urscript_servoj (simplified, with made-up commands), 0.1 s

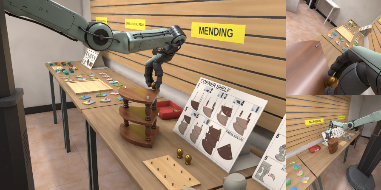R joints 74 55 39 37 -97 -92, 379 -609 248, 0 0 -100, 93 36 0, 30, tips 19 31 149, 31 80 150, 9 80 150, -13 48 79. Torso joints 735. Base. Camera -854 -305 576, 94 -19 -29, -20 -98 0
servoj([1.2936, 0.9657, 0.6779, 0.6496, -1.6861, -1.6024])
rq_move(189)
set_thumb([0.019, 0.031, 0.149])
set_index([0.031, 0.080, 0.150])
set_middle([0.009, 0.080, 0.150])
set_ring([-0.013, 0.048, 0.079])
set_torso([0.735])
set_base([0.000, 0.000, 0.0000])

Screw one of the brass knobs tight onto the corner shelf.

rq_move(211)
set_thumb([0.019, 0.035, 0.149])
set_index([0.031, 0.074, 0.150])
set_middle([0.009, 0.074, 0.150])
